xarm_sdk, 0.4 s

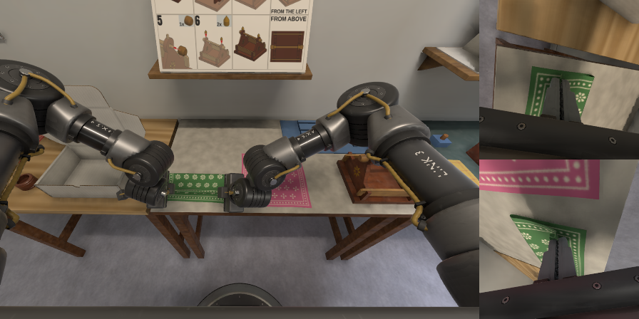R 462 58 24, 46 42 -78, -87 1 -50, 2. L 475 257 23, 49 16 -86, 87 -1 50, 2. Base. Head 0 50. Camera 127 0 598, 64 0 -77, 0 -100 0
right.set_servo_cartesian([462.2, 58.4, 23.9, -147.3, 21.7, -77.3])
right.set_gripper_position(14)
left.set_servo_cartesian([474.8, 256.8, 23.0, 149.9, -8.5, 94.0])
left.set_gripper_position(16)
base.move(0.0, 0.0, 0.0)
head.move(0.1, 50.0)

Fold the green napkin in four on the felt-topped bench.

right.set_servo_cartesian([458.1, 58.3, 24.7, -147.3, 21.7, -77.3])
right.set_gripper_position(130)
left.set_servo_cartesian([471.6, 258.2, 25.1, 149.7, -8.4, 94.2])
left.set_gripper_position(93)
